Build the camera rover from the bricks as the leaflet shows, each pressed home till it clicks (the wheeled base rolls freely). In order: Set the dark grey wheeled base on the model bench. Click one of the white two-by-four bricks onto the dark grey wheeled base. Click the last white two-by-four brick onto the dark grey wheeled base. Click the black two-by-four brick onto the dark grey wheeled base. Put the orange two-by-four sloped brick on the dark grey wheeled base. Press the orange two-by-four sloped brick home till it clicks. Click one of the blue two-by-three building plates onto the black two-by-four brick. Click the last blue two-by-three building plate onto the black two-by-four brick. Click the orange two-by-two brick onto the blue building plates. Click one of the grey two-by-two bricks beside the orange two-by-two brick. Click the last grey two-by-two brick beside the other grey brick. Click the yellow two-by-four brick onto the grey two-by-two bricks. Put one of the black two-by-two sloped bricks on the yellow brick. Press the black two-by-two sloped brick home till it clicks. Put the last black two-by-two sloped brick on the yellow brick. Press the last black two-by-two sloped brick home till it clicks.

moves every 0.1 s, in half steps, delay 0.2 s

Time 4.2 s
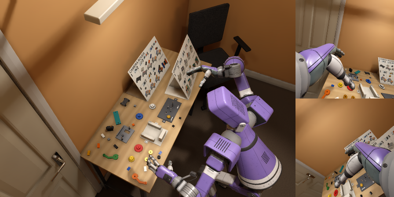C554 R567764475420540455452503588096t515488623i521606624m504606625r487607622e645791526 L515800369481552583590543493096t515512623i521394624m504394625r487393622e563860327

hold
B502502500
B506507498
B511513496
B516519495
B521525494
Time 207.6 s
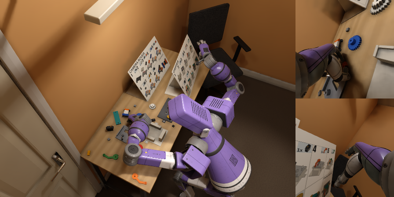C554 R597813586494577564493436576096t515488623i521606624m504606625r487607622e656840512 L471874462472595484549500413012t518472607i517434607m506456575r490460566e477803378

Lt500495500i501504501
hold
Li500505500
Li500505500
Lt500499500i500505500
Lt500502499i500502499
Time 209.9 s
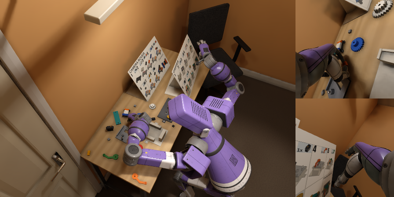C554 R597813586494577564493436576096t515488623i521606624m504606625r487607622e656840512 L471870462472595484549500413004t518467606i519440608m506455564r490458557e478801377

hold
L494490507500492500500e503490513
L491480514500482498500e507480526
L485476523502470498500
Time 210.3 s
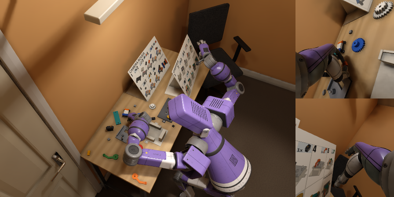C554 R597813586494577564493436576096t515488623i521606624m504606625r487607622e656840512 L471869462472595484549500413004t518467606i519440608m506455564r490458557e478801377

L479480530502460498500
L476482538502452498500
L473484541500448498500
L473488541500446500500
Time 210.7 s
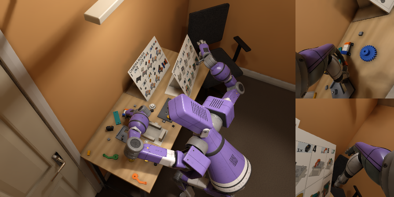C554 R597813586494577564493436576096t515488623i521606624m504606625r487607622e656840512 L467864467478595479569500428004t518467606i519440608m506455564r490458557e479798385

L473492541498446502500t500496498r500499499e528506588
L476496538498450502500t500495498i501506498m500500499e532508582
L479500532498456502500t500494497i501507497e532514572
L482504525497466503500t500495498i500506497e529516563
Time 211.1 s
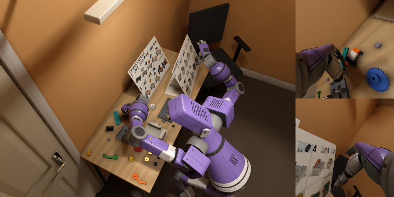C554 R597813586494577564493436576096t515488623i521606624m504606625r487607622e656840512 L462862476489595472592499461004t518467606i519440608m506455564r490457556e484799403

L488508520497476503500t500496498i500505497
L492508510498486502500t500497499i501505498
L495510503500494502500
L498506502500498502500
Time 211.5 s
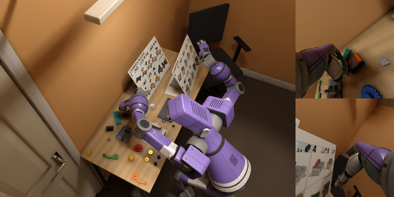C554 R597813586494577564493436576096t515488623i521606624m504606625r487607622e656839512 L459862481495595468599499484004t518467606i518440608m506455563r490457556e491802417

hold
hold
hold
hold
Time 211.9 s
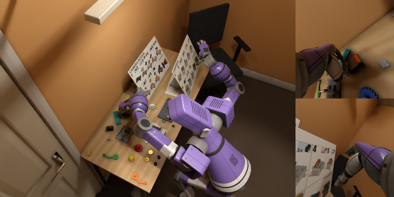C554 R597813586494577564493436576096t515488623i521606624m504606625r487607622e656840512 L458864481495595468599500486004t518467606i518441608m506455563r490457556e492804419

L501504506500502500500
L499508512
L499508512500502500500
L501508504
L500508500
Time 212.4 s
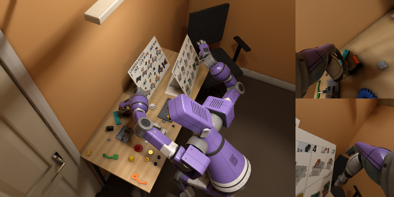C554 R597813586494577564493436576096t515488623i521606624m504606625r487607622e656840512 L458865483495595468599500485004t518467606i518441608m506455563r490457556e492805420

L500508500
hold
L500502500
hold
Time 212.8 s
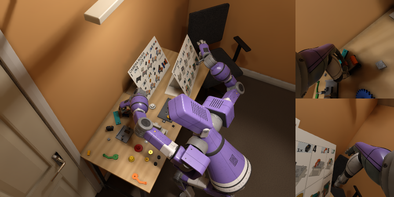C554 R597813586494577564493436576096t515488623i521606624m504606625r487607622e656840512 L458866483495595468599500484004t518467606i518441608m506455563r490457556e492806420

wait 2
L500500498
L501500494
hold
L498502498
L498504500
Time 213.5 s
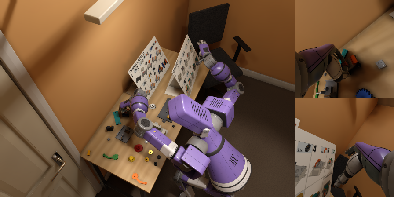C554 R597813586494577564493436576096t515488623i521606624m504606625r487607622e656840512 L458866482495595468599500484004t518467606i518441608m506455563r490457556e492806419

L500504500
L500504500
hold
Lt501496498i501505497
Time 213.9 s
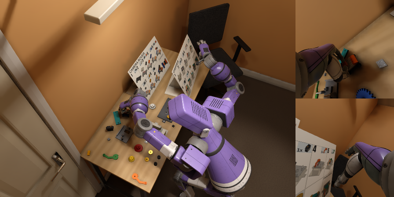C554 R598813586494577564493436576096t515488623i521606624m504606625r487607622e656840512 L458867482495595468599500484004t518467606i518441608m506455563r490457556e492806419

L498502500t501495497i501506496
Lt500494497i501507496
Lt500493497i501508496
Lt500494497i501507496
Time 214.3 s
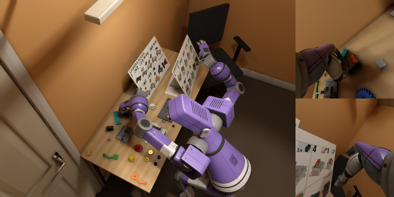C554 R598813586494577564493436576096t515488623i521606624m504606625r487607622e656840512 L458867482495595468599500484004t518467606i518441608m506455563r490457556e492806419

Lt500495498i501506497
Lt500497499i501505498
hold
hold
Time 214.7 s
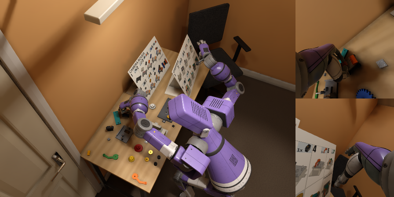C554 R597813586494577564493436576096t515488623i521606624m504606625r487607622e656840512 L458867482495595468599500484004t518467606i518440608m506455563r490457556e492806419

L500498500
hold
L502498500505500497500
L502498498509502496500
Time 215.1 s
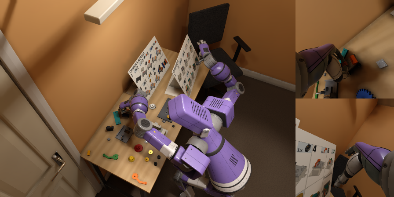C554 R597813586494577564493436576096t515488623i521606624m504606625r487607622e656840512 L458867482495595468599500484004t518467606i518441608m506455563r490457556e492806419

L503500497509502498500
hold
L500502500
L500502502
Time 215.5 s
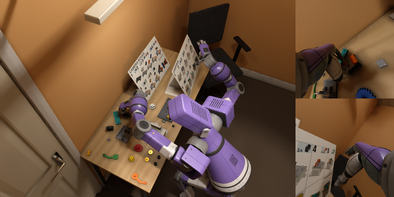C554 R597813586494577564493436576096t515488623i521606624m504606625r487607622e656840512 L459867482496596472599499483004t518467606i518441608m506455563r490457556e490805416

L498504502
hold
L498502500t500496498i501505497
Lt500495498i501506497
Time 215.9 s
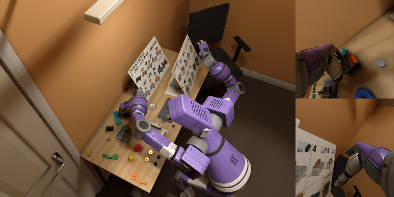C554 R598813586494577564493436576096t515488623i521606624m504606625r487607622e656840512 L459867482496596473599499483004t518467606i518441608m506455563r490457556e490806416

Lt500494497i501507496
Lt501493497
Lt501492496i502508495
Lt501491496i502509495
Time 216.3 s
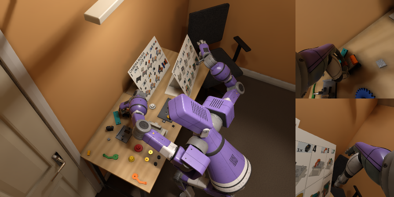C554 R598813586494577564493436576096t515488623i521606624m504606625r487607622e656840512 L458867482496596473599499483004t518467606i518441608m506455563r490457556e490806416

Lt501493497i502508496
Lt500492496i501509495
Lt500491496
hold
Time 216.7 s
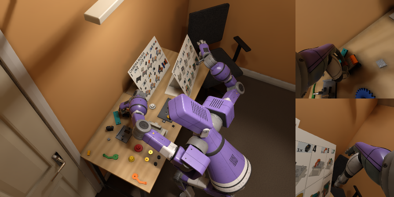C554 R598813586494577564493436576096t515488623i521606624m504606625r487607622e656840512 L458867482496596473599499483004t518467606i519441608m506455563r490457556e490806416

Lt501492497i502508496
Lt500495498i501506497
Lt500498499i500503499
Lt499500500i499500500
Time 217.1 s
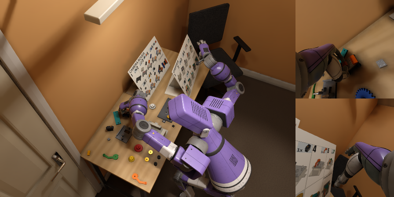C554 R598813586494577564493436576096t515488623i521606624m504606625r487607622e656840512 L458867482496596473599499483004t518467606i518441608m506455563r490457556e490806416

Lt500501500i500499500
Lt500502500i500498500
Lt501503501i500498500
Lt500504501i499497500
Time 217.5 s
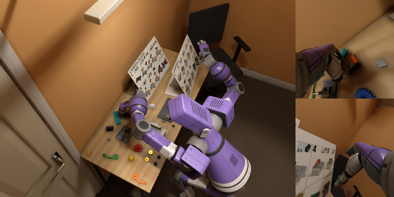C554 R598813586494577564493436576096t515488623i521606624m504606625r487607622e656840512 L458867482496596473599499483005t518468607i518440608m506455563r490457556e490806416

Lt500505501i499497500
L500500500t500504500
Lt500503500
hold
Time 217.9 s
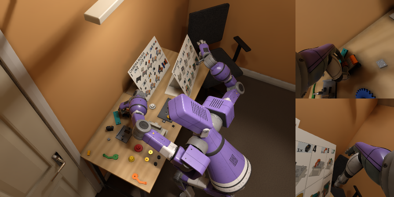C554 R597813586494577564493436576096t515488623i521606624m504606625r487607622e656840512 L458867482496596473599499483011t518472607i518437608m506455563r490457556e490806416

Lt500499500i500499500m500501504r500502504
Lt500498500m500501507r500501505
Lm500501507r500501505
Lt499499500m500500506r500501505
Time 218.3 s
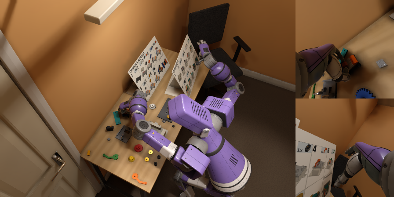C554 R597813586494577564493436576096t515488623i521606624m504606625r487607622e656840512 L458867482496596473599499483013t518473607i517435608m506456565r490458558e490806416

L500498500t499499500
L500494500
L500490500m500500501r500500502
L500486500m500500501
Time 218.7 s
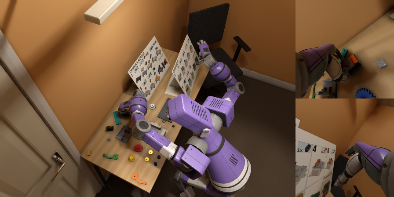C554 R597813586494577564493436576096t515488623i521606624m504606625r487607622e656840512 L458867482496596473599499483012t517472607i517435608m506457573r490459564e490806416

L498486498m500500501
L498488491
L500494492m500500501
hold
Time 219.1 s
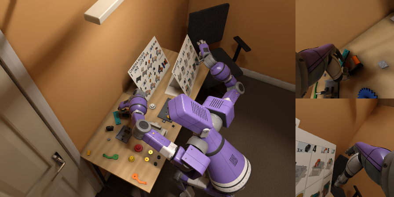C554 R597813586494577564493436576096t515488623i521606624m504606625r487607622e656840512 L458864482496596473599499483011t517472607i517435608m506457574r490459566e490804416

hold
hold
hold
L500500500510498500500t500497500i500504500
L500502502521498498500t500495500i500505500
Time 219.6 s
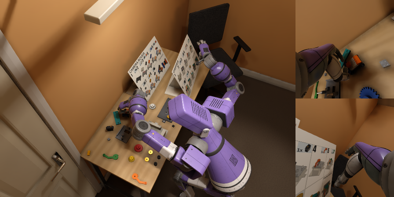C554 R597813586494577564493436576096t515488623i521606624m504606625r487607622e656840512 L458863481496596473599499483011t517472607i517435608m506457574r490459566e489804415

L498502502525498497500i501506500e483494466
L500502502525498497500i501506500
L500502502525498497500t500498500
L500504500523498497500
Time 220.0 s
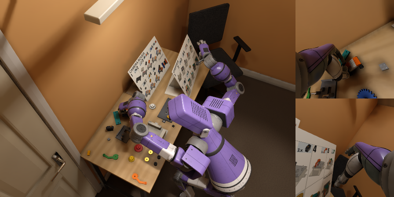C554 R597813586494577564493436576096t515488623i521606624m504606625r487607622e656840512 L458864482498599487599500485004t517467607i518440608m506457574r490459566e486803410

L500508500513498497500t500497499
L500510500t500501499i500501499
L500514500t501498498i501505497m500500499r500500499
L500520500500500500500m500500497r500500498
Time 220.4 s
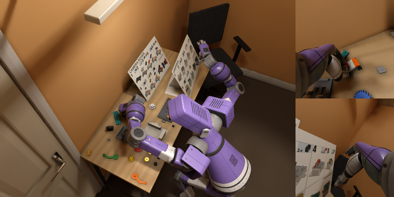C554 R597813586494576564493436576096t515488623i521606624m504606625r487607622e656840512 L458865482500600500599500486000t517464606i519443608m506457574r490459566e483804404

L500526500t501497499i501505498r500500497
L502528498i500505499m500500497r500500497
L504528499500500498500t500498501m500500497r500500497
L505526497502502498500i500505499m500500497
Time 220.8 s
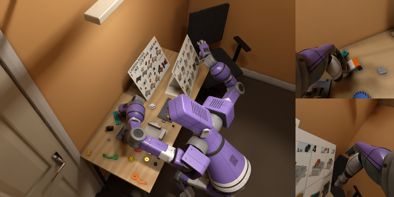C554 R598813586494576564493436576096t515488623i521606624m504606625r487607622e656840512 L458866483500600501599501486000t518462602i519446605m506457571r490459563e483805404

L505526497502502498500t501499501i501505499m500500497r500499498
Lt501499502i501506499r500499498
L508526500490500500500t500499502m500499498r500499498
L508524502480500500500t500498502i501507499m500499498r500499498
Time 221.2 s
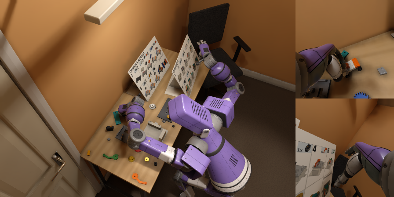C554 R598813586494576564493436576096t515488623i521606624m504606625r487607622e656840512 L457867483500600504599501486000t518460601i519447605m506457568r490459560e482806402

L510524502482502500500m500500497r500499498
Lt500499502i500505500m500500497r500499498
Lt500500502m500499498
Lt500501502r500500499
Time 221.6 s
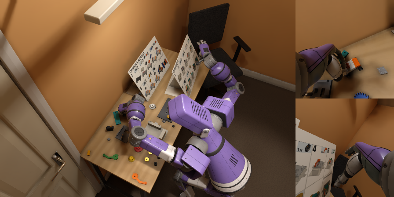C554 R598813586494577564493436576096t515488623i521606624m504606625r487607622e656840512 L457866483499600496599501486000t518459601i520447604m506456565r490457558e484806406

Li500504500
Lt500502503i500504501
L509524498
hold
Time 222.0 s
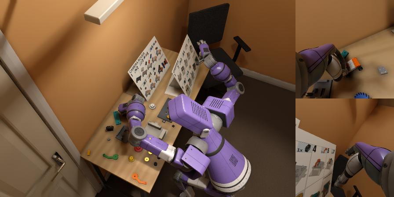C554 R598813586494576564493436576096t515488623i521606624m504606625r487607622e656840512 L457866483498600496599501486000t518459601i519447604m506455563r490457556e484806406

L509518498503500497500i500503501
L509510498507500495500e495494485
L507504497505502497500e497494487
L506498499502502500500t500503503i500502501
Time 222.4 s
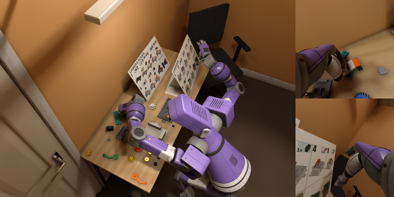C554 R597813586494577564493436576096t515488623i521606624m504606625r487607622e656840512 L457866483500600499599500486000t518459602i519447605m506455563r490457556e484806405

L504494499m500500501
L502490498i500502500m500501502r500501502
L500484490i500497500m500501503r500501503
L498480481t500501502i499495501m500501506r500501505
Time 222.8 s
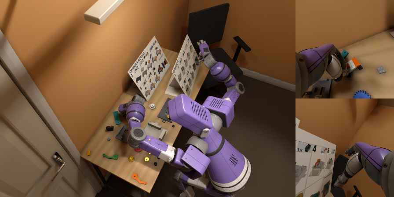C554 R598813586494577564493436576096t515488623i521606624m504606625r487607622e656840512 L458865482500600501599500486000t518461605i519448607m506455564r490457556e483804404

L495486483r500501506
L497496487t500501501r500501506
L499500494m500500502r500501504
Lm500500502
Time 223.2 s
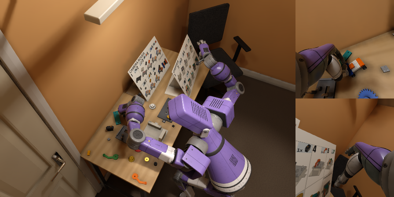C554 R597813586494577564493436576096t515488623i521606624m504606625r487607622e656840512 L458862479500600501599500486000t518463607i518443608m506457569r490459563e482802400

Lm500500502
Lm500500502
Lm500500502
Lm500500502
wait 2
L508492512500502500500t500506500i499494500
L519484527500506500500t500509501i499491500
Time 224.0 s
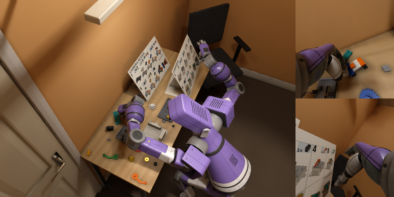C554 R597813586494577564493436576096t515488623i521606624m504606625r487607622e656840512 L458862479500600500599500486000t518463607i518443608m507457573r490460566e482802400

L531490545500512500500
L540504560500514500500t500504500e521500547
L547516567500516500500e524508558
L546522565500516500500e522516552
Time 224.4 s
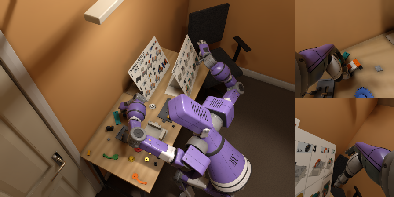C554 R597813586494577564493436576096t515488623i521606624m504606625r487607622e656840512 L461860484500600500598500481010t518471607i518435608m507457574r490460566e484802404

L536528551500514500500e518518539
L524526534500508500500
L513522517500504500500
L505512507
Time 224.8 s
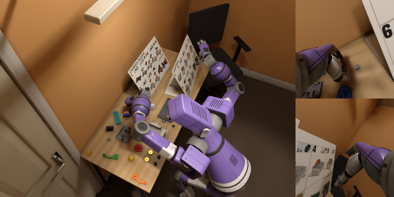C554 R598813586494576564493436576096t515488623i521606624m504606625r487607622e656839512 L471864497500600500595500470011t518472607i517434608m507457574r490460566e489804415

hold
hold
hold
hold
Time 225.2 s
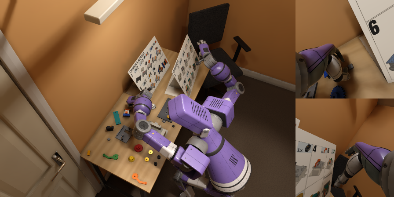C554 R597813586494577564493436576096t515488623i521606624m504606625r487607622e656840512 L472867499500600500595500469011t518472607i517434608m507457574r490460566e490806417

hold
L504516509500502500500
L509530516
L508530512
L503522505
L500516500
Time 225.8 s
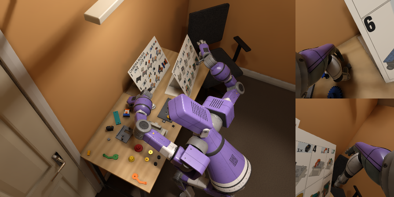C554 R597813586494577564493436576096t515488623i521606624m504606625r487607622e656840512 L473871501500600500595500468012t518472607i517434608m507457574r490460566e491809419

L500510500
L500506500
hold
hold
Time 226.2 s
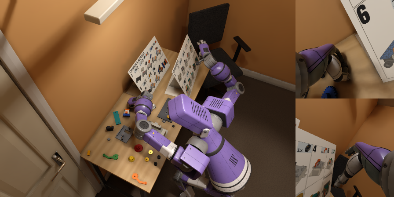C554 R597813586494577564493436576096t515488623i521606624m504606625r487607622e656840512 L474874502500600500595500468011t518472607i517434608m507457574r490460566e491811419

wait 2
Lt500495500i501505501
hold
Li500505500
Lt500498500i500505500
Lt500501499i500502499
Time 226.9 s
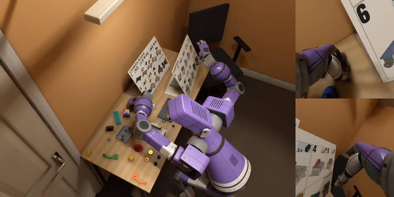C554 R597813586494577564493436576096t515488623i521606624m504606625r487607622e656840512 L474874502500600500595500468006t518468607i518438608m507457574r490460566e491811419

Lt500498498i501504498m500500498r500500498
Lt501493496i502507496m500500497r500500497
Lm500500497r500500497
Lt501491496i501509496m500500497r500500497
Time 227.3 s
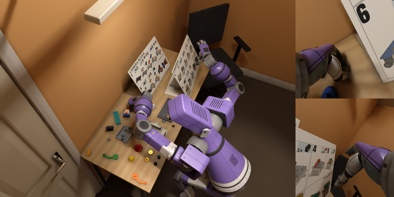C554 R597813586494577564493436576096t515488623i521606624m504606625r487607622e656840512 L474874502500600500595500468005t518468606i518440607m507457573r490460565e491811419

Lm500500497r500500497
Lm500500497r500500497
Lm500500497r500499497
hold
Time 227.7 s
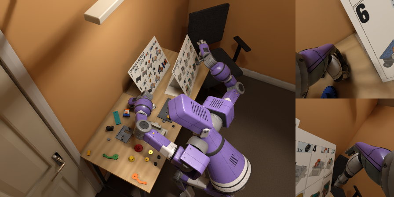C554 R598813586494577564493436576096t515488623i521606624m504606625r487607622e656840512 L474874502500600500595500468004t518467606i518440607m507457569r490460561e491811419

Lm500500497r500499498
L500500500
L500496500m500499498r500499498
L500490500
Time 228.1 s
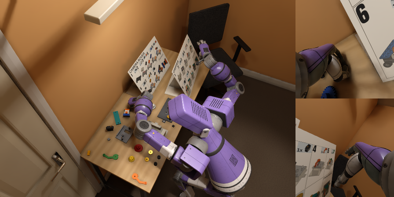C554 R598813586494577564493436576096t515488623i521606624m504606625r487607622e656840512 L474874502500600500595500468004t518467606i518440607m507457566r490459558e491811419

L500482500
L500480500
L500482500
L498488500e502488500
